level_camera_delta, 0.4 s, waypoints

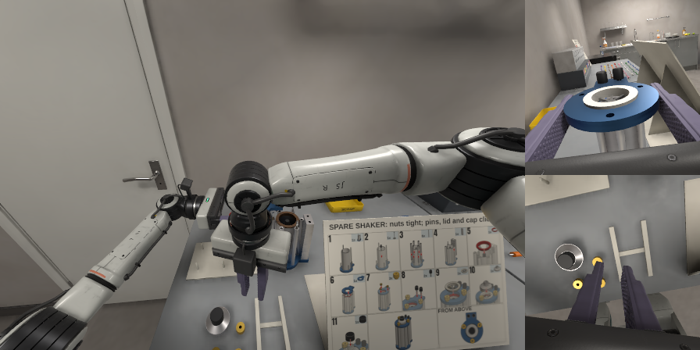R -19 395 212, 0 100 0, 97 0 -25, 24. L 0 322 398, 100 0 1, 1 0 -100, 100. Base. Camera 537, 0 48 88, 100 0 0

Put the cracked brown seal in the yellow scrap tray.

R553419606500547500492 L428499500500500500490 B500500500
